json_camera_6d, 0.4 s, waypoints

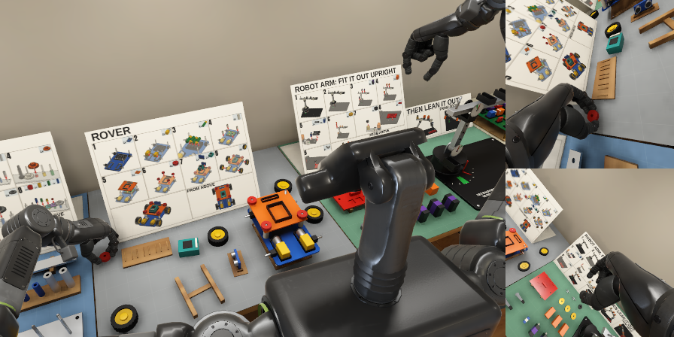R 384 -224 813, -1 77 64, -67 -48 57, 17, tips 15 24 124, 15 69 126, 6 44 74, -10 40 66, -21 40 59. L -377 220 890, 0 77 64, -62 51 -61, 19, tips 15 -29 125, 24 -63 126, 6 -63 125, -10 -40 65, -21 -39 58. Base. Camera 758, 0 -77 -64
{"right": {"position": [0.384, -0.224, 0.813], "rotation": [-0.739, 0.429, -0.520, -0.674, -0.476, 0.565], "gripper": 0.017, "thumb": [0.015, 0.024, 0.124], "index": [0.015, 0.069, 0.126], "middle": [0.006, 0.044, 0.074], "ring": [-0.010, 0.040, 0.066], "little": [-0.021, 0.040, 0.059]}, "left": {"position": [-0.377, 0.220, 0.890], "rotation": [0.788, 0.398, -0.469, -0.615, 0.505, -0.605], "gripper": 0.019, "thumb": [0.015, -0.029, 0.125], "index": [0.024, -0.063, 0.126], "middle": [0.006, -0.063, 0.125], "ring": [-0.010, -0.040, 0.065], "little": [-0.021, -0.039, 0.058]}, "base": [0.000, 0.000, 0.000]}

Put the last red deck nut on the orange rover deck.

{"right": {"position": [0.384, -0.224, 0.813], "rotation": [-0.739, 0.428, -0.520, -0.674, -0.477, 0.565], "gripper": 0.018, "thumb": [0.016, 0.024, 0.125], "index": [0.015, 0.068, 0.125], "middle": [0.006, 0.044, 0.074], "ring": [-0.010, 0.040, 0.066], "little": [-0.021, 0.039, 0.060]}, "left": {"position": [-0.376, 0.216, 0.887], "rotation": [0.788, 0.398, -0.469, -0.615, 0.505, -0.605], "gripper": 0.003, "thumb": [0.016, -0.038, 0.122], "index": [0.023, -0.056, 0.124], "middle": [0.007, -0.060, 0.123], "ring": [-0.010, -0.040, 0.060], "little": [-0.020, -0.040, 0.055]}, "base": [0.000, 0.000, 0.000]}
